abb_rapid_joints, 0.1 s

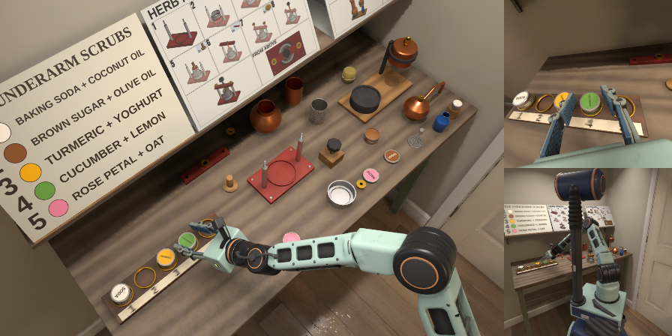R joints -39 46 39 98 -143 17 -61, 299 697 76, 23 80 -56, 96 -28 0, 59. Torso joints 255. Base. Camera -103 410 1174, 51 14 -85, 26 -97 0
MoveAbsJ [-38.7,46.1,38.8,98.0,-143.1,16.9,-61.5], vmax, fine, tool0;
g_MoveTo 59.4;
Set_torso [254.8];
Set_base [0.0,0.0,0.0];

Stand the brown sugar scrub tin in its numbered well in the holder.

MoveAbsJ [-38.6,39.6,36.0,99.5,-138.0,13.4,-61.9], vmax, fine, tool0;
g_MoveTo 77.4;
